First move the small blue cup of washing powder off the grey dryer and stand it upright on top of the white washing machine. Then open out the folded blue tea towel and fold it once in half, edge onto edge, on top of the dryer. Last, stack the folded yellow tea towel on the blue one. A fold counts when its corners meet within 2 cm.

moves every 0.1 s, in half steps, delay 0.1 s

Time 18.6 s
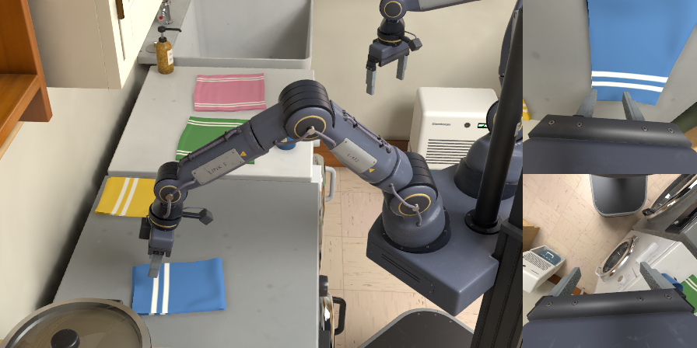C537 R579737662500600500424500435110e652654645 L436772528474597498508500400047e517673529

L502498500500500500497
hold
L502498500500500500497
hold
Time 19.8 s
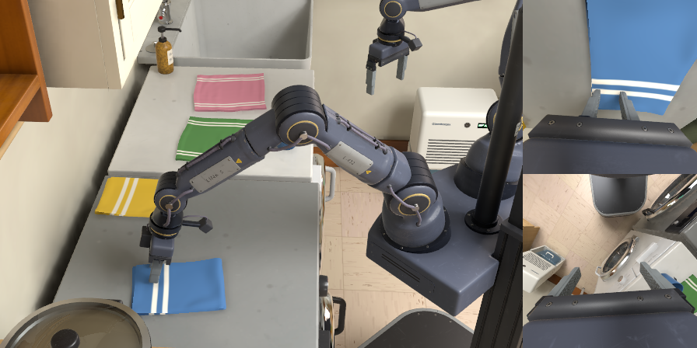C537 R579737662500600500424500435110e652654645 L435779529474597498508500400035e514677529

hold
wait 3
L504500499
L504498499500498498497
L502498500500498498496
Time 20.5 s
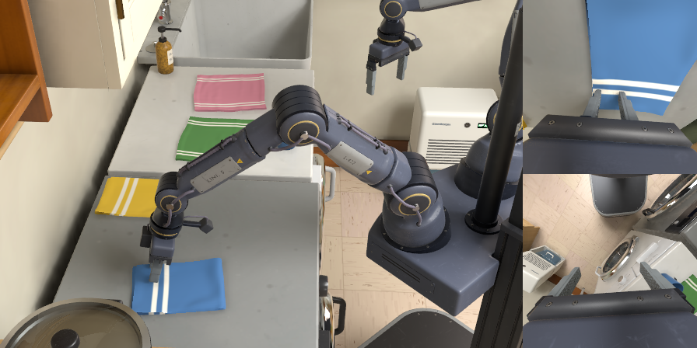C537 R579737662500600500424500435110e652654645 L435779529474596498508500400032e514676529

L502498500500500500508
hold
hold
L504498499500500500497
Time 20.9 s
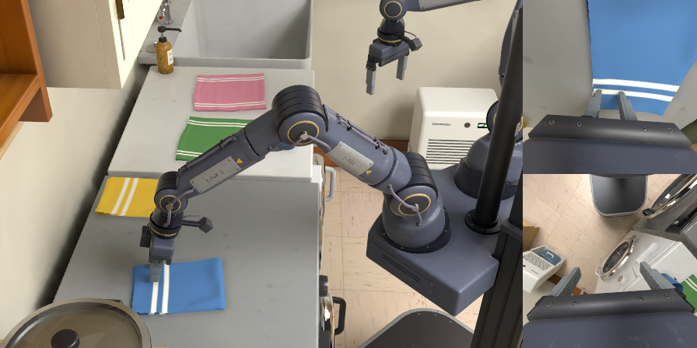C537 R579737662500600500424500435110e652654645 L435779529474597498508500400030e514677529

hold
hold
L501498498498500500497
hold
L502500500500500500497
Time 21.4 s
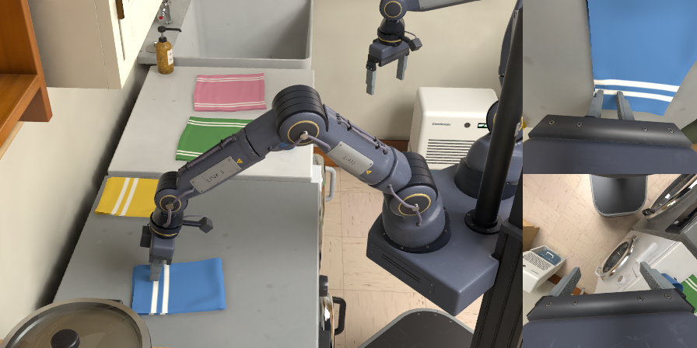C537 R579737662500600500424500435110e652654645 L435779529474597498508500400024e514676529

hold
L502498500500500500497
hold
L502498500500500500497
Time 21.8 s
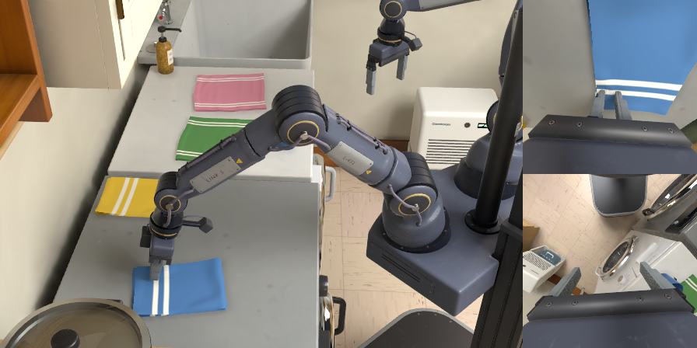C537 R579737662500600500424500435110e652654645 L435779529474597498508500400018e514677529

hold
L502498500500500500497
hold
L502500500500500502497
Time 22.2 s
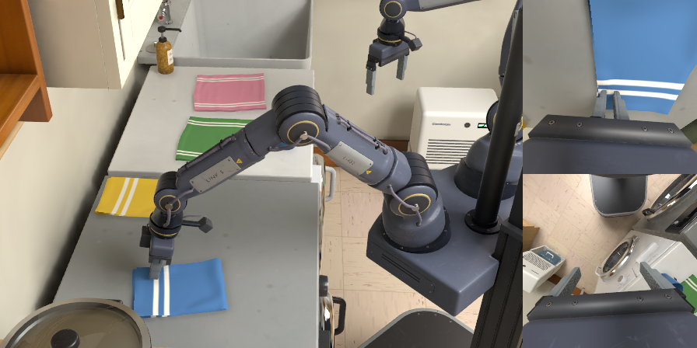C537 R579737662500600500424500435110e652654645 L435779529474597498508500400012e514677529

hold
L504498499500500500497
hold
hold
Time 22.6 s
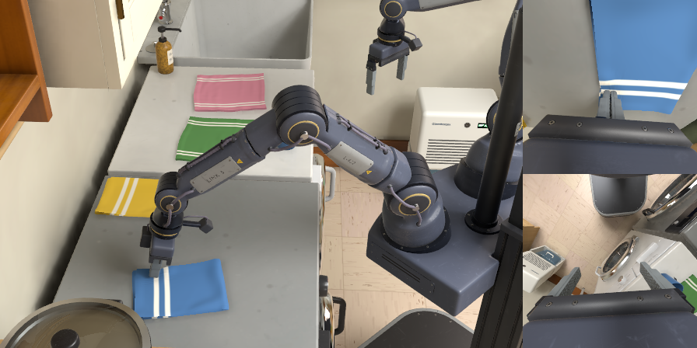C537 R579737662500600500424500435110e652654645 L435779529474597498508501400000e514676529

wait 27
L502496500
L505482497
L508462492
L512444489
L514440489
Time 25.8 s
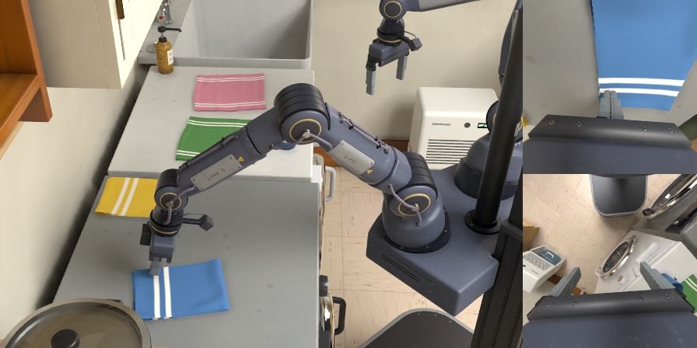C537 R579737662500600500424500435110e652654645 L436776528474597498508500400000e516675529

L511460493
L505484497
hold
hold
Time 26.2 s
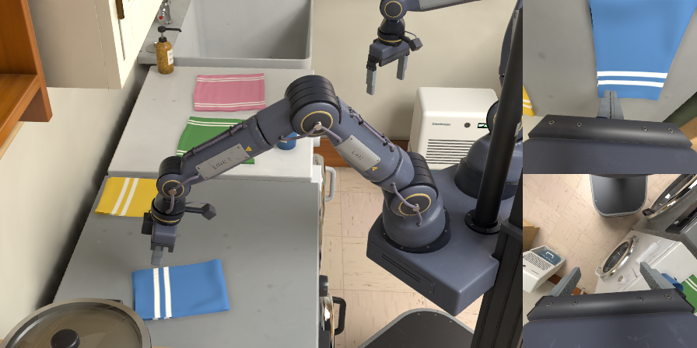C537 R579737662500600500424500435110e652654645 L437768527474597498508500400000e520671529

L501512496500494500521
L500526492500488500534e487512497
L498534492500486500500e483516498
L498532492498488500500e484516500
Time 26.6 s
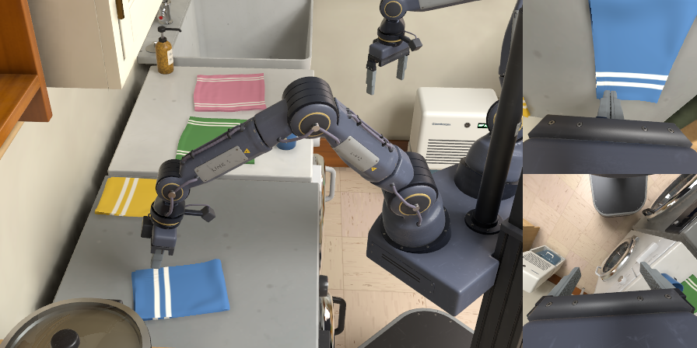C537 R579736662500600500424500435110e652654645 L437772526475597497513500401014e518673528

L501526498e486512501
L504524499e490510500
L502518500e492510500
L502514500e492508500
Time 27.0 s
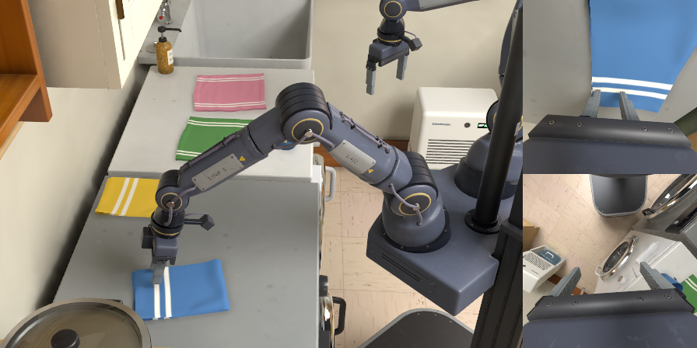C537 R579737662500600500424500435110e652654645 L437778525475597495517499401034e515675528

L502508500e496504501
Le498502500
hold
hold
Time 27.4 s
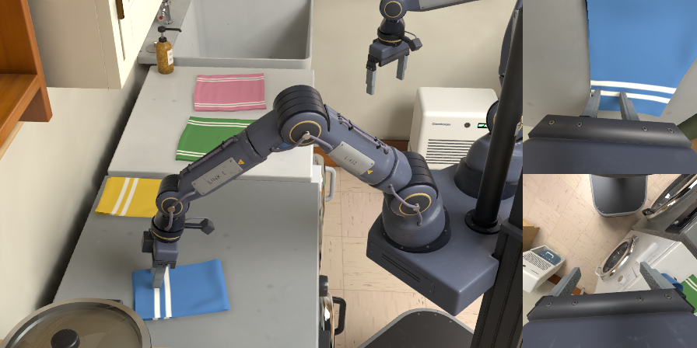C537 R579737662500600500424500435110e652654645 L436779525474597495517500401034e515676528

hold
L502498500500500500497
L502498500500500500496
L502500500500500500508
hold
L504498499500500500497
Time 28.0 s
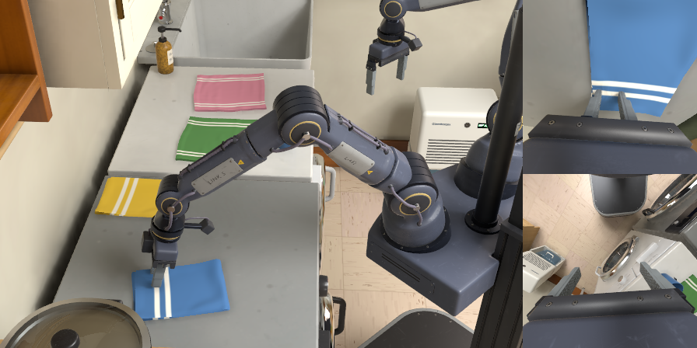C537 R579737662500600500424500435110e652654645 L436779525475597495517500401030e515676528

hold
hold
hold
L502500500500500500497
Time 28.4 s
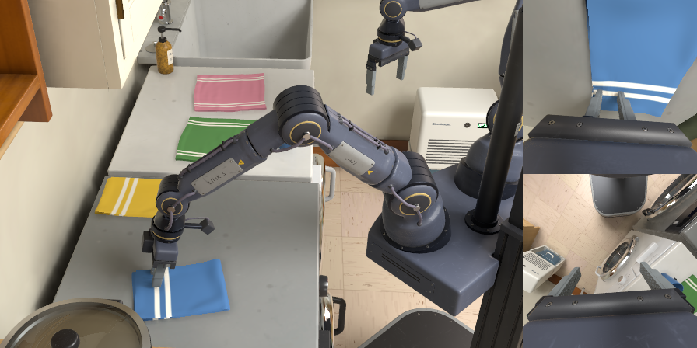C537 R579737662500600500424500435110e652654645 L437779525475597496517500401027e515676528

hold
L502498500500500500497
hold
L502498500500500502497
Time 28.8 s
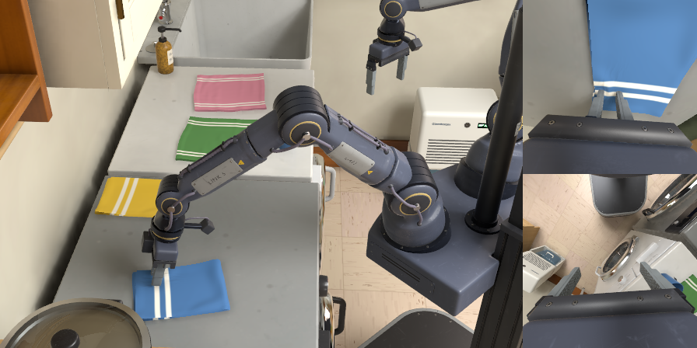C537 R579737662500600500424500435110e652654645 L437779525475597496517500401022e515676528

hold
L504500499500500500497
L502500500
L502498500498500500497
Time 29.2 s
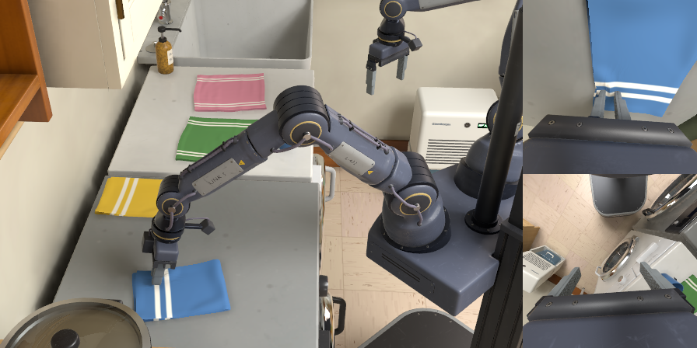C537 R579737662500600500424500435110e652654645 L437779525475597496517500401016e515676528

hold
L502498500500500500497
L502500500
L502500500500500500497
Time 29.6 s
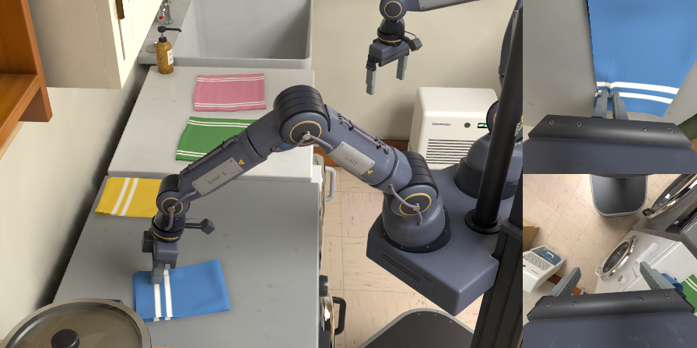C537 R579737662500600500424500435110e652654645 L436779525474597496517500401010e515676528

hold
L504498499500500500497
hold
L504496499
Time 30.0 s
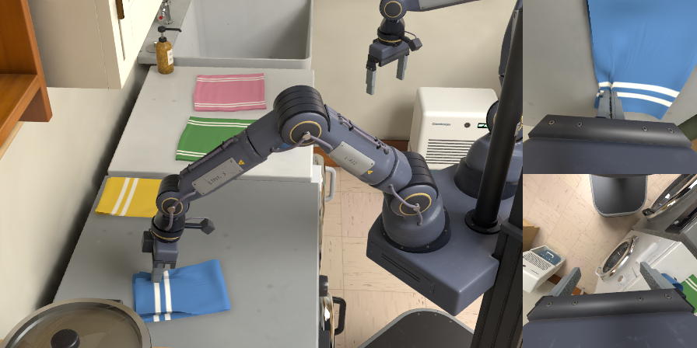C537 R579737662500600500424500435110e652654645 L437779525475597496517500401002e515676528

L505482497500500500508
L509464494
L514446489
L514440489
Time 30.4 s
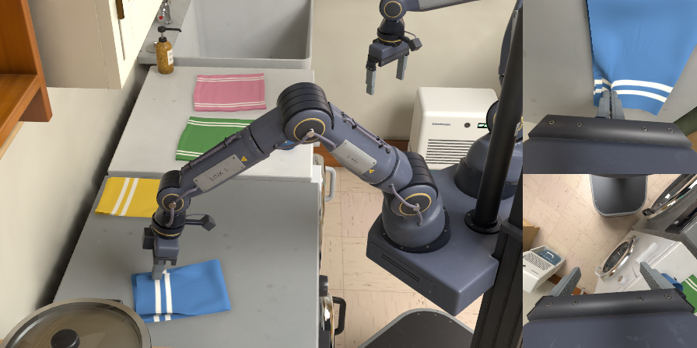C537 R579737662500600500424500435110e652654645 L438775524475597496517500402002e517674528

L510458491
L505482497
hold
hold
